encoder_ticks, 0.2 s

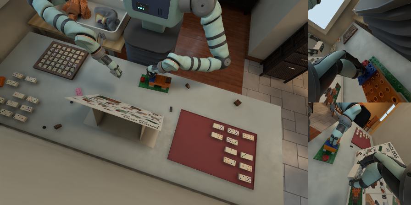R joints 69 63 -67 122 97 -57 20, 401 -82 936, -8 3 -100, 36 93 0, 42, tips 13 11 104, 18 66 105, 4 66 106. L joints 22 45 -42 132 80 -81 3, 289 84 826, 0 -1 -100, -10 100 -1, 0, tips 11 -36 104, 18 -38 104, 3 -39 104. Torso joints 248. Base. Camera 777 199 1597, -39 -6 -92, -30 95 6
2835,2763,1288,3436,3153,1404,2278,42,13,11,104,18,66,105,4,66,106,2303,2564,1569,3547,2962,1126,2082,0,11,-36,104,18,-38,104,3,-39,104,248,0,0,2048

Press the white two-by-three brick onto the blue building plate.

2837,2763,1288,3436,3155,1403,2279,28,13,28,101,18,55,104,4,59,104,2305,2566,1569,3549,2963,1126,2085,0,14,-48,99,17,-33,101,4,-37,103,248,0,0,2048
